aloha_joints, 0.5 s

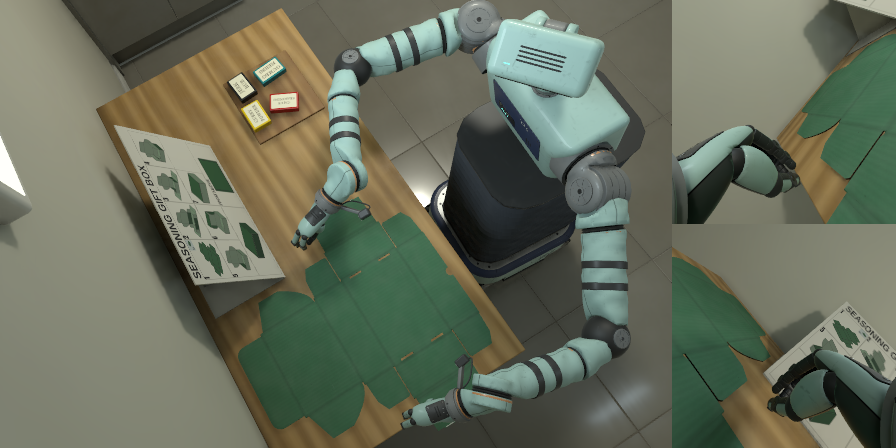R joints 95 36 -68 83 56 -71 85, 695 9 930, 34 8 -94, 91 23 35, 5, tips 13 30 105, 18 48 106, 4 48 106. L joints 45 71 -8 82 84 -59 19, 664 460 931, 34 -4 -94, -93 10 -34, 4, tips 13 -31 105, 18 -48 106, 4 -48 106. Torso joints 152. Base. Camera 713 443 2190, -8 -33 -94, -89 45 -9
[0.782, 1.233, -0.146, 1.432, 1.471, -1.037, 0.330, 0.06, 0.013, -0.031, 0.105, 0.018, -0.048, 0.106, 0.004, -0.048, 0.106, 1.662, 0.627, -1.185, 1.444, 0.974, -1.243, 1.480, 0.06, 0.013, 0.030, 0.105, 0.018, 0.048, 0.106, 0.004, 0.048, 0.106, 0.152, 0.000, 0.000, 0.000]

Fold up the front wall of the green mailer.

[0.755, 1.219, -0.148, 1.451, 1.439, -1.011, 0.341, 0.05, 0.013, -0.030, 0.105, 0.018, -0.048, 0.106, 0.004, -0.048, 0.106, 1.651, 0.608, -1.198, 1.433, 0.953, -1.231, 1.492, 0.05, 0.013, 0.030, 0.105, 0.018, 0.048, 0.105, 0.004, 0.047, 0.105, 0.151, 0.000, 0.000, 0.000]
